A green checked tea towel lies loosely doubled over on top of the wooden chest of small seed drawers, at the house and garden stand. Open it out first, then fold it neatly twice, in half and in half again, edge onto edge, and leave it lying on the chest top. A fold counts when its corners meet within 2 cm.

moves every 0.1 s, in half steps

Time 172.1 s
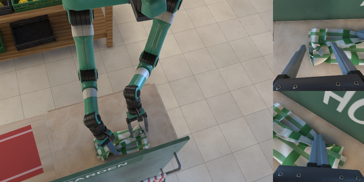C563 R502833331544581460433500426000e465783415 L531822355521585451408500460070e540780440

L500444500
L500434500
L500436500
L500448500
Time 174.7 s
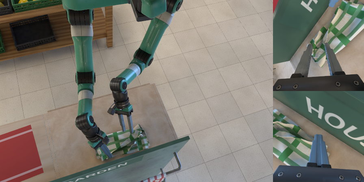C563 R495822325544581461433500425000e463779409 L516812354522577439419549532033e532778441

R467488490500498500500 L473514492502536471495
R469488491 L475514491502536471500
R469490494500498500500 L475516491502536471500
R468490496500498500500 L475518491500536470500
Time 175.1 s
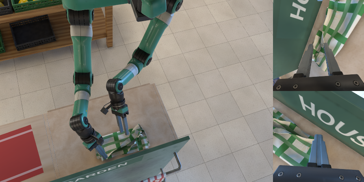C563 R489820324544581461434500425000e460778407 L511815352521574436437561548028e531778441

R464490498 L475520491500534470500
R463490499500498500500 L476522489502534468500
R460490502500496500500 L477522487502534468500
R459494504 L481524488500534470500
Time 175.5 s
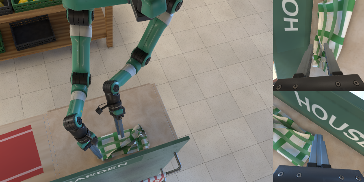C563 R483818324545581462435500424000e458777406 L507818350521570432459570559028e529777441

R459496504 L489524489501530473500
R468498506500498500500 L495520491501524478500
R478498503 L496514492501518483500
hold
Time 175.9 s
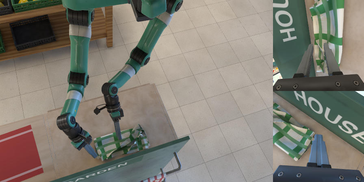C563 R478817324545581462436500423000e455777406 L505821349520567429479574564028e528777441

R494500501
hold
hold
R508500506500498500500 L506494502502498501500
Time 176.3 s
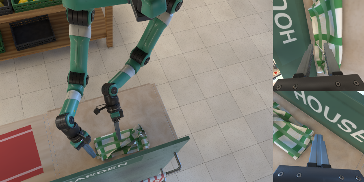C563 R477817324545581463436500423000e455777406 L505822348520567429482574564028e528777441

R517502513 L514484505506498502503
R535504527500496500500 L527472511510494503500
R548508537500496500500 L538464516515492504505
R559512545500496500500 L545464520516492505500
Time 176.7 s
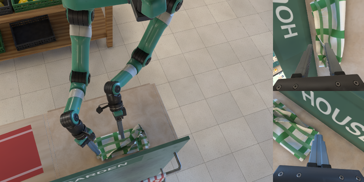C563 R483818329546581463438500422000e457779409 L510817350521571433478570568033e530777441

R562516548501496498500 L553470520518490506500
R563520549 L560478521518490506500
R560526546 L563484520518488506500
R557538541500498500500 L570488521518488506500
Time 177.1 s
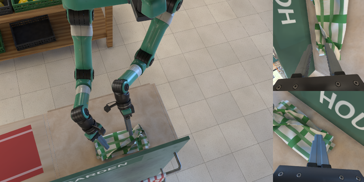C563 R493822337547581464439500421000e461784416 L520814354522579442472562573033e534778440

R550548536 L571492519517488508503
R536548525 L561494516514490505500
R525542517 L546498513510492503500
R511534509 L527498508506494502500
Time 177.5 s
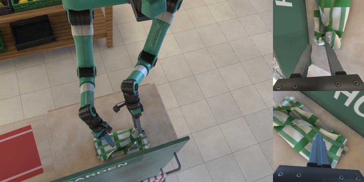C563 R499829341547581465440500420000e463786422 L529813356522583450466555576036e538779439

R505528504 L513500503
R502522501
R500516500
R500510500
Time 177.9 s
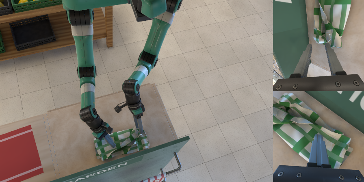C563 R499833341547581465440500420000e463786422 L530813357522584451464554576036e539779439

hold
hold
hold
L496502505494500495512
L491506511486500492520
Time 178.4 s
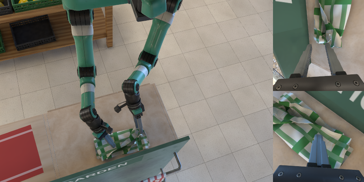C563 R499833341547581465440500420000e463786423 L530813357524583449465556575036e539779439

L488512519479500489500
L489518521476500489500
L493520520476500489500
L496522512480500490500
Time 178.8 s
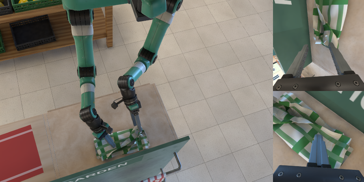C563 R499833341547581465440500420000e463786422 L528816360529574439469568567056e539784448

L501526498
L507528485
L510528477
L511526476500500500496
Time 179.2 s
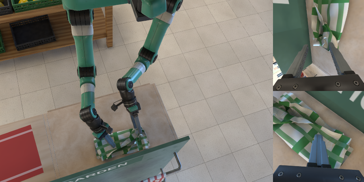C563 R499833341547581464440500420000e463786423 L529820358530571436471571564056e539785449

L511526479
L510522480499500502486
L511518479
L510512477500500500480
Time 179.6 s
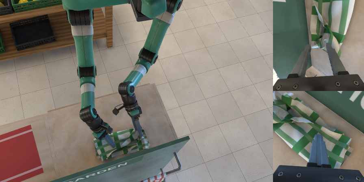C563 R499833341547581464440500420000e463786423 L531824354530571436470571564035e540784447

L508508483
L503506492500502500479
L499506502
L498506506500500500492
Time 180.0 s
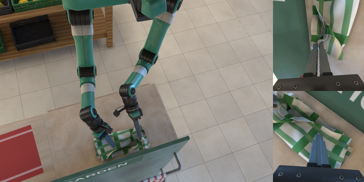C563 R499833341547581464440500420000e463786423 L532825353530571436471571564002e540783446

hold
L498502503
L499502502
hold
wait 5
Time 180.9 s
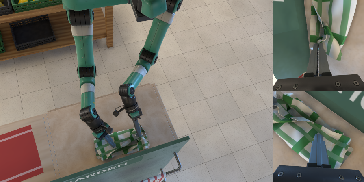C563 R499833341547581464440500420000e463786423 L531825353530571436471571564002e540783447

L499494502503500502500
L496488505508502506500
L495480506514500508500
L494474508520500510500
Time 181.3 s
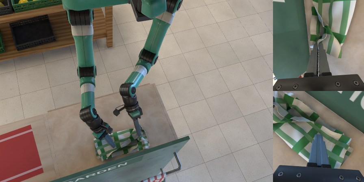C563 R499833341547581464440500420000e463786423 L531823354528574439469567568002e540783446

L494470508523500510500
L494466508524500511500
L495472506521500509500
L496478502517500508500
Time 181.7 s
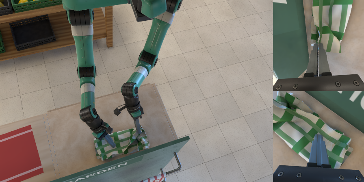C563 R499833341547581464440500420000e463786423 L530818355523583449465556575002e539780440

L499488502
hold
L499498502
hold
hold
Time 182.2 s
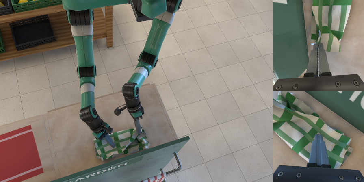C563 R499833341547581464440500420000e463786423 L530817355522585452464553577002e539779438

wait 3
L504502498
L506504495500498500500
L515508491503496500500
L521512489504494501500
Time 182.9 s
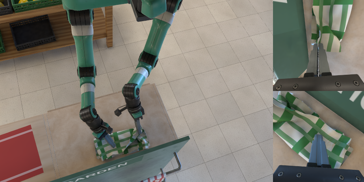C563 R499833341547581464440500420000e463786423 L531818354522585452464553577002e539779438

L524514488504494501500
L521514489502496501514
L516510489
L513504490500498500532
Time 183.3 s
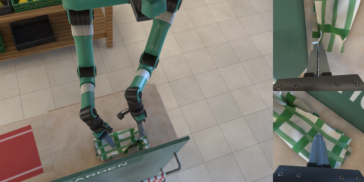C563 R499833341547581464440500420000e463786423 L534820352523586454462552577005e540778436

L510496487
L508488486500500500525
L508478483
L509472485
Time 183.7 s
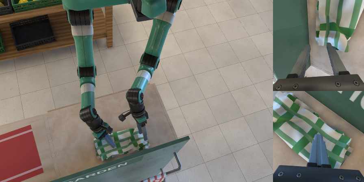C563 R499833341547581464440500420000e463786423 L536818350523586454461552577044e540776434

L507460488
L505452494
L500454500
L499464504
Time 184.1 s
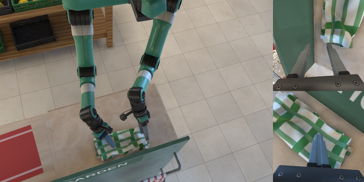C563 R499833341547581464440500420000e463786423 L537811349523586454461552576044e540775432

L498478503
hold
L500496500
hold
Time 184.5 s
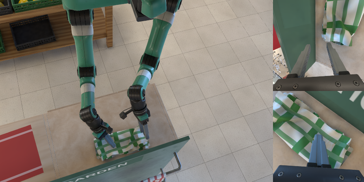C563 R499833341547581464440500420000e463786423 L536808349523586454461552577044e540774431

hold
hold
L494506508500500500493
L488512516498502499476
L478522529497504498500
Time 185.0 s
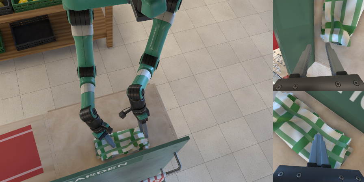C563 R499833341547581465440500420000e463786423 L535809351523585453462552576031e540775432

L469530537494506498468
L462538544492508497500
L457540543492510497490
L454542540492510497500
